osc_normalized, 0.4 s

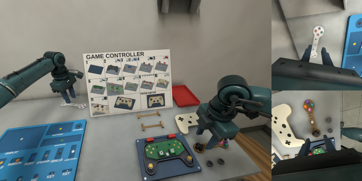R 362 -241 67, 0 0 -100, -99 -16 0, 45. L 600 336 55, 0 -1 -100, -98 18 0, 33. Base. Head 0 36. Camera 117 0 449, 81 0 -58, 0 -100 0

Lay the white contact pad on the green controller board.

[0.000, 0.000, 0.000, 0.000, 0.000, 0.000, 0.18, 0.035, 0.000, -0.120, 0.000, -0.009, 0.000, 0.35, 0.000, 0.000, 0.000, 0.000, 0.000]
